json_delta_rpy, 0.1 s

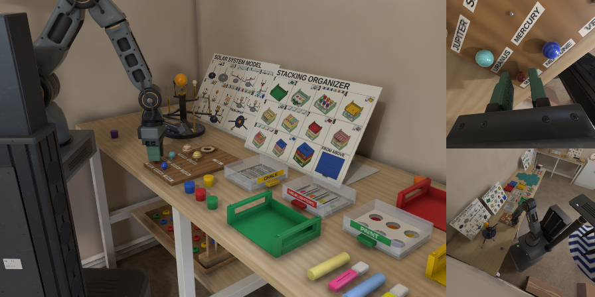R 115 -319 803, 0 0 -100, -100 5 0, 27. Base. Camera -1048 -607 1285, 93 6 -37, 5 -100 -2

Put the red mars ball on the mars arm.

{"arm": {"position": {"x": -0.1, "y": -0.5, "z": -3.2}}}
